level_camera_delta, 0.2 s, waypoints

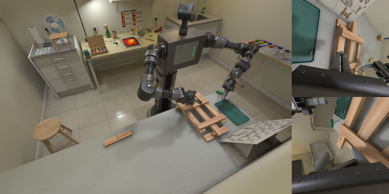R 388 801 750, 59 58 56, -16 77 -62, 70. L 627 809 748, -39 73 -57, -76 -60 -25, 5. Base. Camera 975, -1 73 69, 100 2 0

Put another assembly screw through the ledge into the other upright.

R500500500 L463499531474531486495 B500500500
